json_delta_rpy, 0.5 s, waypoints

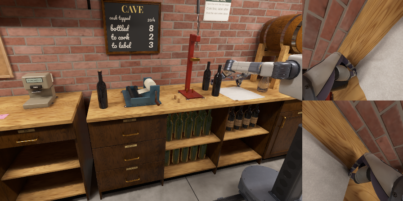R 754 -137 915, 0 -23 -97, 100 2 0, 0, tips 15 40 124, 16 54 125, 7 45 63, -10 43 56, -22 42 51. L 741 203 916, 0 33 -94, -100 -1 -1, 0, tips 15 -42 125, 17 -53 126, 7 -43 68, -10 -40 60, -21 -40 54. Base. Camera -735 1271 1480, 89 -23 -39, -24 -97 1

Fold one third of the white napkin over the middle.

{"right": {"position": {"x": 0.5, "y": -0.1, "z": -1.7}, "thumb": {"thumb_x": 0.2, "thumb_y": 8.8, "thumb_z": -2.9}, "index": {"index_x": 1.3, "index_y": -8.0, "index_z": -3.0}, "middle": {"middle_x": 0.0, "middle_y": 0.0, "middle_z": -0.2}, "ring": {"ring_x": -0.3, "ring_y": 0.3, "ring_z": 0.4}, "little": {"little_x": 0.5, "little_y": -0.1, "little_z": 0.5}}, "left": {"position": {"x": 0.1, "y": -31.3, "z": 12.3}, "rotation": {"roll": -10.1, "pitch": 1.1, "yaw": -0.1}, "grip": 0.19, "thumb": {"thumb_x": 0.5, "thumb_y": 18.2, "thumb_z": -0.1}, "index": {"index_x": -2.0, "index_y": -17.3, "index_z": -0.4}, "middle": {"middle_x": 0.0, "middle_y": 0.0, "middle_z": 6.2}, "ring": {"ring_x": 0.0, "ring_y": 0.1, "ring_z": 6.4}, "little": {"little_x": -0.2, "little_y": 0.9, "little_z": 5.7}}}
